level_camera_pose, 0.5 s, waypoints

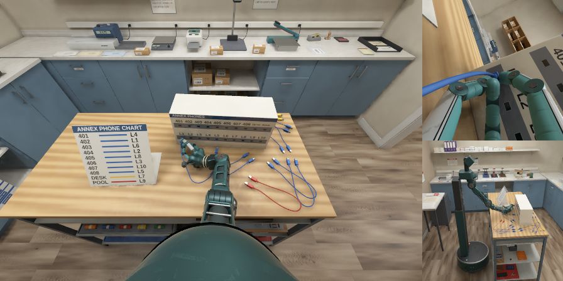R -144 674 550, -67 -8 74, 62 -62 49, 8, tips 0 -6 153, 17 10 155, 10 -6 134. Base. Head 0 50. Camera 731, 0 77 64, 100 0 0
R464669387433492574562438549008t500500500i500500500m500500500 B500500500 E500500

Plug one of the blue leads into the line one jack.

R464669389434491575562438548006t500521488i475486486m500500501
